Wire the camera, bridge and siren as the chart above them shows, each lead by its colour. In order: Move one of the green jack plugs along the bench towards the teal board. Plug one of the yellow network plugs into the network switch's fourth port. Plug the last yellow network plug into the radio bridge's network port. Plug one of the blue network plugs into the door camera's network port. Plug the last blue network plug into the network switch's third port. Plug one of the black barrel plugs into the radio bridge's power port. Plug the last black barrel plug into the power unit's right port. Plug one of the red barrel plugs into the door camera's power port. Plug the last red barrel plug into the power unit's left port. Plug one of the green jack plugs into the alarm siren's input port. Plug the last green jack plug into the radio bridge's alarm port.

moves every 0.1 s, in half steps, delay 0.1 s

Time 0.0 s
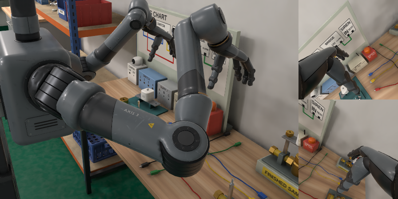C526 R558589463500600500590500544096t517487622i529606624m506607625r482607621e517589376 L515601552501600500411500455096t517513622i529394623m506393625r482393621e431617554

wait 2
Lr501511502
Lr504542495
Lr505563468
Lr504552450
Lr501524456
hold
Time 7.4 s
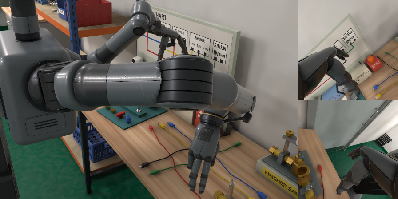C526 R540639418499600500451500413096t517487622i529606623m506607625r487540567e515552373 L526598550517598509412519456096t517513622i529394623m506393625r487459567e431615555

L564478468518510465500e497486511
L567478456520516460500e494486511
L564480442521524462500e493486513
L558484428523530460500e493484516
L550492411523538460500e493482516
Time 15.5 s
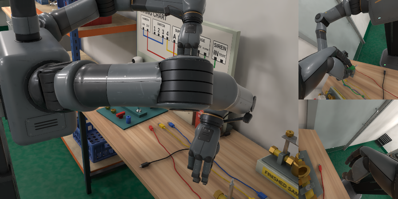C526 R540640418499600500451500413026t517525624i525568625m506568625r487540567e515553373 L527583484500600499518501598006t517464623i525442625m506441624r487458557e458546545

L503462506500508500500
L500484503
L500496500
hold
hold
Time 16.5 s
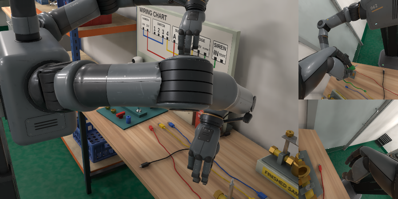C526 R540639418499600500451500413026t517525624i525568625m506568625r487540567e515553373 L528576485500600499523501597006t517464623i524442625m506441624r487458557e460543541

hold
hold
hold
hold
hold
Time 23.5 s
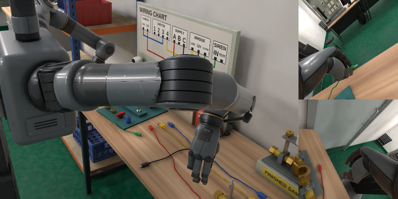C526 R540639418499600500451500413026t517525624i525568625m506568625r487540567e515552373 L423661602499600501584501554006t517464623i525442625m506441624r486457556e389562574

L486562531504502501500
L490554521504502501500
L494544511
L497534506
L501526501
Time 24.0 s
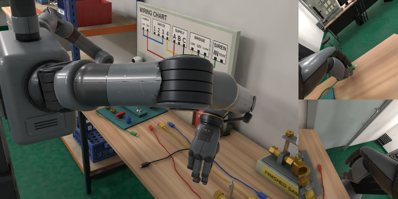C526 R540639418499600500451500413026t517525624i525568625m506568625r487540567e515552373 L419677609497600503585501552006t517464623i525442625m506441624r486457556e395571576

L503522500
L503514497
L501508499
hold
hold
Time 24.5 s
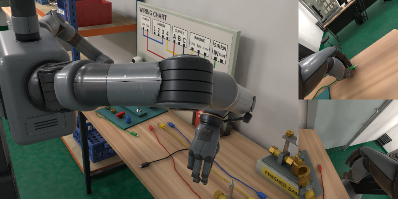C526 R540639418499600500451500413026t517525624i525568625m506568625r487540567e515552373 L420681609497600503585501552006t517464623i525442625m506441624r486457556e398575576

L500500500
hold
Lt502482494i499512496m500509497
Lt501494498i500504499m500503499
Lt500501500i500499500m500499500
Lt500501500i500498500
Lt500501500i500498500m500498500
Lt500502500i500498500m500498500
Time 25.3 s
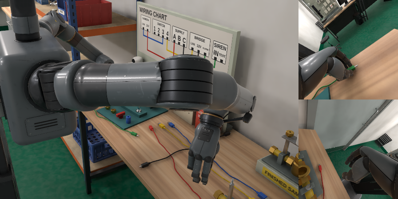C526 R540639418499600500451500413026t517525624i525568625m506568625r487540567e515552373 L420681609497600503585500552009t517466624i525440625m506440625r486457556e398575576

Lt500506500i500495500m500494500r500501502
Lm500494500r500501505
Li500496500m500496500r500501505
Lm500499500r500501505
L500498500r500501505
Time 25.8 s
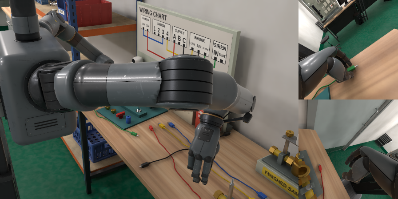C526 R540639418499600500451500413026t517525624i525568625m506568625r487540567e515552373 L420681609497600503585500552021t517472624i525435625m506434625r487458560e398575576

L500490500r500501504
L500480500r500501503
L503462497
L509444492r500500501
L517432477
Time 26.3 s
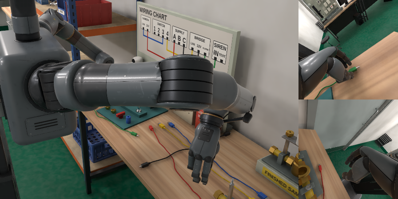C526 R540639418499600500451499413026t517525624i525568625m506568625r487540567e515552373 L420677609497600503585500552022t517472624i525434625m506434625r487460566e396572576

L526428460
R496494499500502500500 L534428449
R492488497500506500500 L540430441
R483482494500510497500 L544432436
R475476491500514497500 L547432434
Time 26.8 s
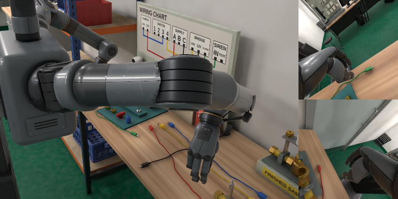C526 R539638417499600500449499414026t517525624i525568625m506568625r487540567e515552373 L428657598498600504585500552022t517472624i525434625m506434625r487460567e389562574

R469466491499520499500 L551436429
R468460490499522499500 L554444427
R466458489499522499500 L555460425500502500500e525490503
R465458490499522499500 L555474422
R467464493497520500500 L557478418
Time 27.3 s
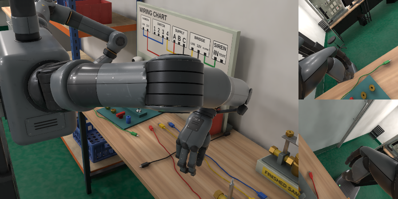C526 R531629415502600499435500424026t517525624i525568625m506568625r487540567e509549365 L441642578498600504586500551022t517472624i525434625m506434625r487460567e390557574

R473470496497518500500 L557480415499502501500
R482480496499514499500 L558482414
R490488496499508499500 L560482415t500501500i500499500m500499500
R494494497 L558484417499502499500
R499498499 L558486414e568506497
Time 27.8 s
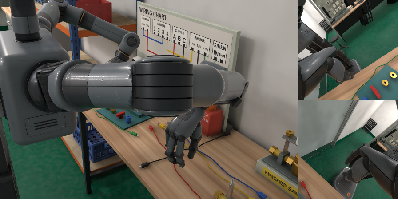C526 R525622413503600497424500435026t517525624i525568625m506568625r487540567e505548361 L457636555497600505586500550022t517472624i525434625m506434625r487460567e404559575

L562484415e575506493
L565484418499502499500e581508488
L565484418e585510480
L564484420500502500500e579506478
L562486421
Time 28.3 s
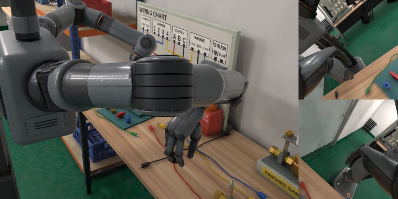C526 R525621413503600497424500435026t517525624i525568625m506568625r487540567e505548361 L474632532497600504587500549024t517473624i525433625m506433625r487460567e425561572

L564486420499502499500t500501500
L562484418
L562482415499502499500
L562480415
L561480417i500499500m500499500
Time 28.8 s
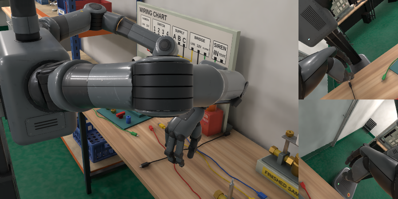C526 R525621413503600497424500435026t517525624i525568625m506568625r487540567e505548361 L491628509497600504588501547024t517474624i525433625m506433625r487460567e447564561

L561484417499502499500
L560488415
L555488422500502497500
L548488429
L534490449
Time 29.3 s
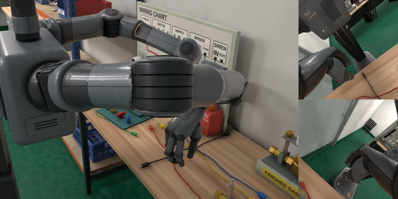C526 R525621413503600497424500435026t517525624i525568625m506568625r487540567e505548361 L507623486497600504589501546025t517474624i525432625m506432625r487460567e465565542

L520494472
L509496492
hold
L500500503500502500500
L500500500
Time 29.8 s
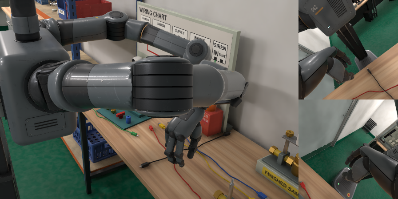C526 R525621413503600497424500435026t517525624i525568625m506568625r487540567e505548361 L512622478498600504589500546025t517474624i525432625m506432625r487460567e469565534

L501500499500500500500
L500502500
R500508500e499504501 L499510501e500502500
R499524501e499520501 L499524501e500516500
R499538501e500538500 L500538500e500536500
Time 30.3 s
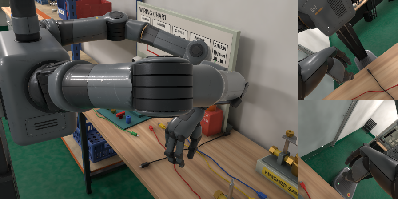C526 R525622413503600497424500435026t517525624i525568625m506568625r487540567e505548361 L513623478497600504589500545025t517474624i525432625m506432625r487460567e469566534

R500550500e501544501 L500548500e500546500
R501554499e501546501 L500554500e500550500
R500550500e501548501 L500552500e500550500
R499544501e500546500 L500544500e500546500
R499544501e500544500 L500542500e500544500
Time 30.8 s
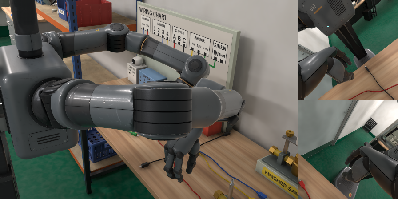C526 R525635413503600497424500435026t517525624i525568625m506568625r487540567e505560361 L513636478497600504589500545025t517474624i525432625m506432625r487460567e470578534

R500538500e499544499 L500538500e500540500
R500524500e497536497 L500526500e499532501
hold
hold
hold
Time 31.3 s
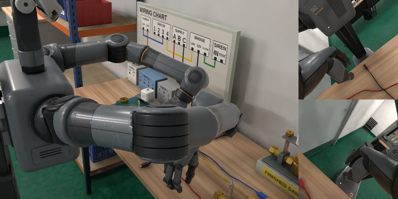C526 R525643413503600497424500435026t517525624i525568625m506568625r487540567e505570361 L513644478497600504589501545025t517474624i525432625m506432625r487460567e469587534

hold
hold
B500500501
B500500506
B500500515
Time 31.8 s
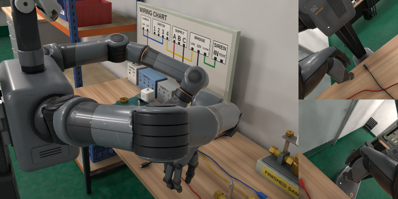C526 R525643413503600497424500435026t517525624i525568625m506568625r487540567e505569361 L513644478498600504589500545025t517474624i525432625m506432625r487460567e469587534

L499500501 B500500527
R500500503 B500500537
L499500504 B500500545
R500500503 B500500551
L499500501 B500500558
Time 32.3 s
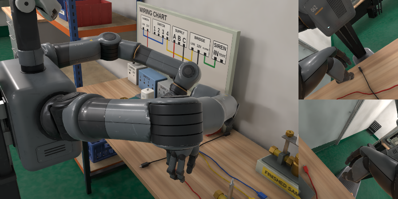C526 R527643426503600497432500427026t517525624i525568625m506568625r487540567e513569372 L508644489497600504584500554025t517474624i525432625m506432625r487460567e460587540

R499500501 B500500565
L499500501 B500500571
B500500575
B500500578
B500500580
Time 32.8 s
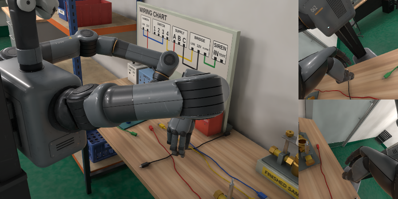C526 R528643456504600498452500412026t517525624i525568625m506568625r487540567e528569400 L494644513496600503568500573025t517474624i525432625m506432625r487460567e434587550

B500500582
B500500582
B500500580
B500500577
B500500573
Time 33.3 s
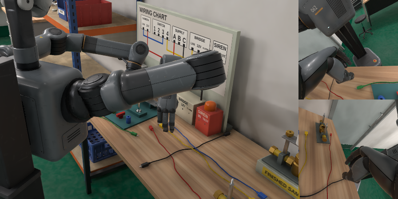C526 R519643492504600499480500402026t517525624i525568625m506568625r487540567e536569438 L470644536496600502543501590025t517474624i525432625m506432625r487460567e402587553

B500500568
B500500562
B500500556
B500500548
B500500539
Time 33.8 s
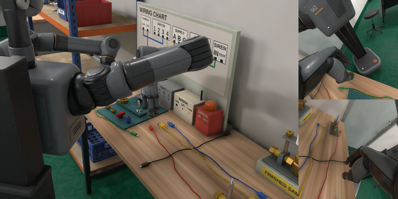C526 R504643518504600500505500400026t517525624i525568625m506568625r487540567e534569470 L445644548495600500519500598025t517474624i525432625m506432625r487460567e375587548

R501500499 B500500530
B500500521
B500500511
R503500497 L504500499 B502500503
B510500500
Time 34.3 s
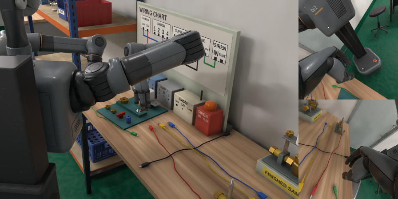C526 R496643527504600501516500401026t517525624i525568625m506568625r487540567e530569483 L434644551495600500509500600025t517474624i525432625m506432625r487460567e364587543

B522500499
B534500499
L499504510 B545500500
B553500500
B558500500
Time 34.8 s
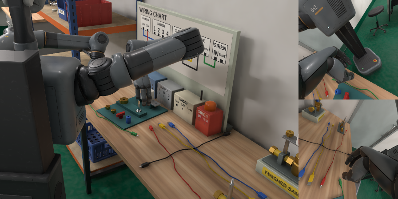C526 R497643541504600501516500401026t517525624i525568625m506568625r487540567e532569497 L436644565495600500509500600025t517474624i525432625m506432625r487460567e366587557

B561500500
B562500500
B561500500
B556500500
B549500499
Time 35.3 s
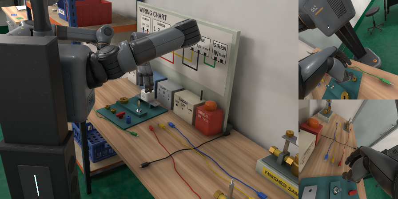C526 R500643574504600501516500401026t517525624i525568625m506568625r487540567e534569530 L438644598495600500509500600025t517474624i525432625m506432625r487460567e368587590

B539500499
B528500500
B517500500
B506500498
B500500492
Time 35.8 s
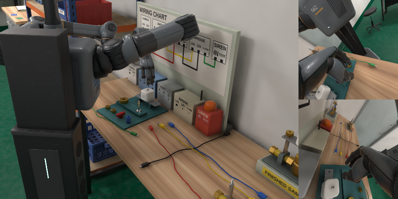C526 R502644593504600500516500401026t517525624i525568625m506568625r487540567e536569549 L440644617495600500509501600025t517474624i525432625m506432625r487460567e370587609

B499500483
B500500472
B500500462
L504502501 B500500453
R503500497 B500500444
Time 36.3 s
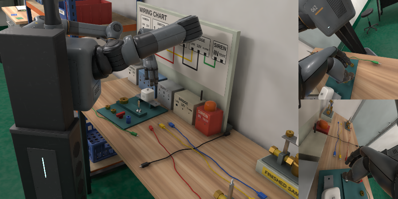C526 R507643586504600500508500400026t517525624i525568625m506568625r487540567e538569539 L448644615495600500516500599025t517474624i525432625m506432625r487460567e378587613

B500500438
L500498497 B500500432
B500500427
R499500499500502500500 B500500423
B500500420
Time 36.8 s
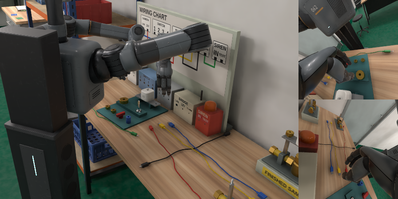C526 R523643561504600499484500401026t517525624i525568625m506568625r487540567e541570508 L472644603496600501539500592025t517474624i525432625m506432625r487460567e403587618

B500500419
B500500419
B500500421
B500500424
B500500428
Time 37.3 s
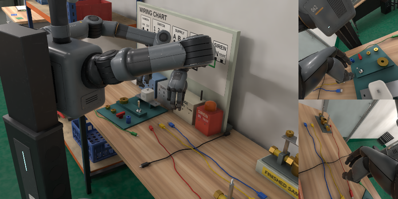C526 R533644526504600498455500411026t517525624i525568625m506568625r487540567e535570470 L497644582496600503565500576025t517474624i525432625m506432625r487460567e436587616

B500500434
B500500441
B500500448
R500498503 B500500456
L499500501 B500500466
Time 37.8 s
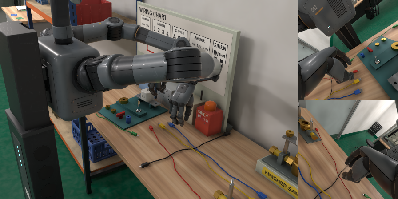C526 R533644497503600497435500424026t517525624i525568625m506568625r487540567e522570442 L512644559497600504581500558025t517474624i525432625m506432625r487460567e460587608

B500500476
R500500503500498500500 B500500486
R499500504 L499500504
hold
hold
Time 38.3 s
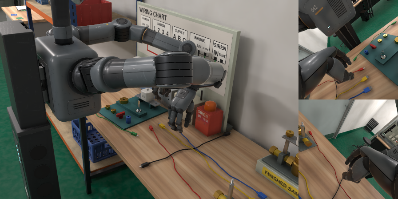C526 R532643487503600497429500429026t517525624i525568625m506568625r487540567e516570434 L515644551497600504586500551025t517474624i525432625m506432625r487460567e468587604

hold
hold
R511506497 L500512500
R524512496 L501530501
R542522492 L504552504500498500500
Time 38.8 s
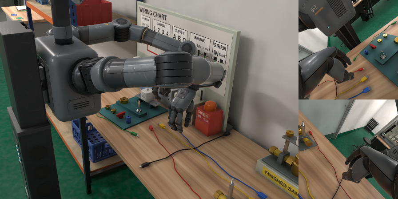C526 R533644488503600497429500429026t517525624i525568625m506568625r487540567e516570434 L515645552497600504586500552025t517474624i525432625m506432625r487460567e468587604

R559530486 L506568506
R565532486 L503572503500498500500
R559530489 L499568501
R545522492 L497562500
R528514494 L500554500
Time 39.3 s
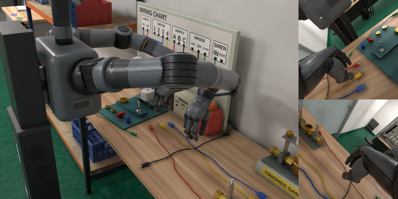C526 R547651484502600497429500429026t517525624i525568625m506568625r487540567e520572438 L516662553497600504585501553025t517474624i525432625m506432625r487460567e469596603

R514506497 L499542499
L499526499
L499510499
R499498501500498500500 L500502500
hold
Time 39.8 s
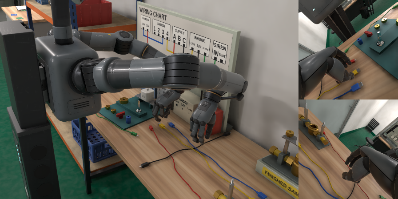C526 R551653484503600497429500429026t517525624i525568625m506568625r487540567e521573440 L516672553497600504585501553025t517474624i525432625m506432625r487460567e469601601

R500500500
hold
L499500499500506500500
L499500499500514500500
L501500499500522500500
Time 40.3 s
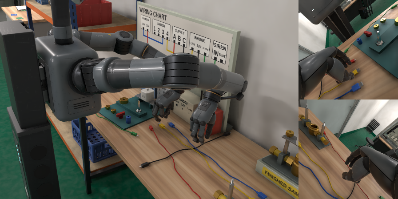C526 R551653484503600497430500429026t517525624i525568625m506568625r487540567e521573440 L516672552497600504587501550025t517474624i525432625m506432625r487460567e469601601

L503498497500530500500
L500500494500534500500
L499502496500534500500
L500500494501534499500
L501498496501534499500
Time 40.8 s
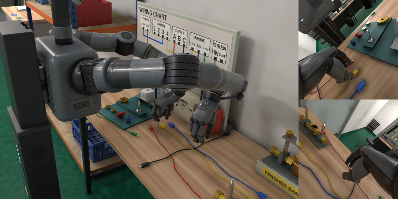C526 R551653484503600497430500429026t517525624i525568625m506568625r487540567e521573440 L516672552498600504597501523025t517474624i525432625m506432625r487460567e472600594

L501500496500534500500
L500500494501534501500
L500498497500526500500
L499498499500516500500
L500500500500508500500
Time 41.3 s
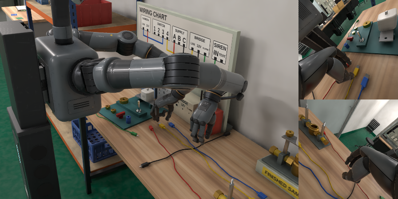C526 R552653483503600497430500429026t517525624i525568625m506568625r487540567e521573440 L516672551500600505600500495025t517474624i525432625m506432625r487460567e474598588

hold
hold
hold
L500500500500494500500
L500500500500486500500
L500500503500476500500
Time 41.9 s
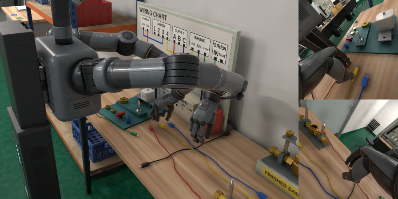C526 R551653484503600497430500429026t517525624i525568625m506568625r487540567e521573440 L517672550500600505600501494025t517474624i525432625m506432625r487460567e475598588

L501500504500466500500
L503500503500462500500
L501500501500464500500
L501500501500464500500
L500500500500462500500
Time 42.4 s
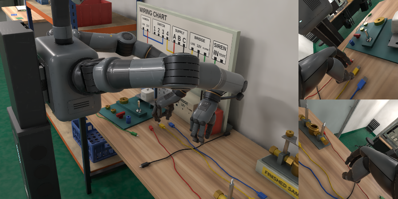C526 R551653484503600497430500429026t517525624i525568625m506568625r487540567e521573440 L517672551498600505597500524025t517474624i525432625m506432625r487460567e473600592

L500500503500462500500
L500500503500466500500
L500500503500474500500
L499500501499482499500
L500500500499490499500
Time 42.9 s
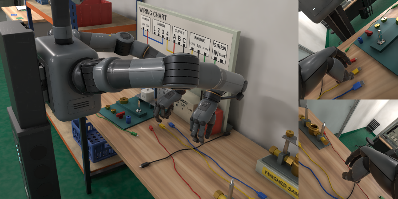C526 R551653484503600497430500429026t517525624i525568625m506568625r487540567e521573440 L517672551497600505585500553025t517474624i525432625m506432625r487460567e470602599

hold
hold
hold
L497510500
L497522500
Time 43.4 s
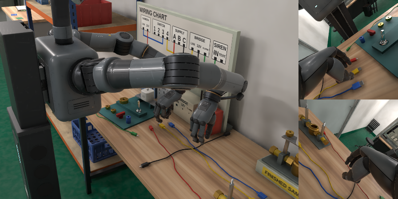C526 R551653484503600497430500429026t517525624i525568625m506568625r487540567e521573440 L517672551497600504582500557025t517474624i525432625m506432625r487460567e469602600

L500530500
L501532499500502500500
L499530499
L497526500
L500520500
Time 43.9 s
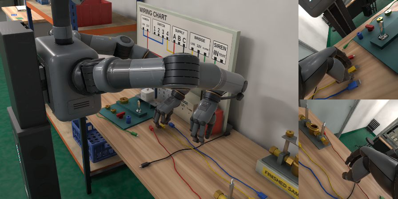C526 R552653484503600497430500429026t517525624i525568625m506568625r487540567e521573440 L517680551497600504583500556025t517474624i525432625m506432625r487460567e470606598

L501512499
L500506500
L500506500
hold
Lt500497500i500504500m500502501
Lt500495500i499506500m500504501
Li499506500
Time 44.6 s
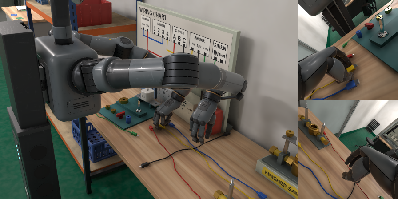C526 R551653484503600497430500429026t517525624i525568625m506568625r487540567e521573440 L517682551497600504583500556025t517474624i525432625m506433624r487460567e470607598

L501504501t500495500i499506500m500505500
L501500504t500495500i499506500m500505500
L497486506i499507500m500505500
L490466504t500501500i500501499m500505500
L480444503t501494498i500505498m500502499
